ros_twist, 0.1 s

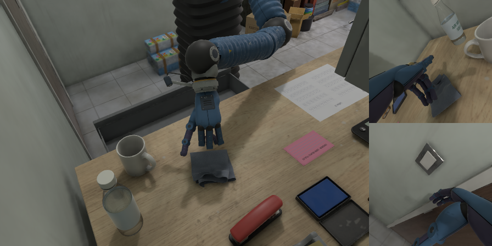R 844 87 517, 0 0 -100, 100 0 0, 116, tips 15 -27 139, 23 111 142, 6 111 142, -11 112 137. L 614 947 220, 3 6 -100, -42 -91 -7, 0, tips 74 -109 90, 18 -29 121, 5 -31 120, -9 -32 121. Camera 849 1355 777, -29 -65 -71, -87 48 -9

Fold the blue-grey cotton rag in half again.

right_twist: {linear: {x: 0.000, y: -0.001, z: 0.000}, angular: {x: 0.00, y: 0.00, z: 0.00}}
right_gripper: {position: 0.116}
right_thumb: {thumb_x: 0.000, thumb_y: 0.000, thumb_z: 0.000}
right_index: {index_x: 0.000, index_y: 0.000, index_z: 0.000}
right_middle: {middle_x: 0.000, middle_y: 0.000, middle_z: 0.000}
right_ring: {ring_x: 0.000, ring_y: 0.000, ring_z: 0.000}
left_twist: {linear: {x: -0.003, y: -0.002, z: -0.004}, angular: {x: -0.04, y: 0.07, z: 0.00}}
left_gripper: {position: 0.000}
left_thumb: {thumb_x: 0.000, thumb_y: 0.000, thumb_z: 0.000}
left_index: {index_x: 0.000, index_y: 0.000, index_z: 0.000}
left_middle: {middle_x: 0.000, middle_y: 0.000, middle_z: 0.000}
left_ring: {ring_x: 0.000, ring_y: 0.000, ring_z: 0.000}
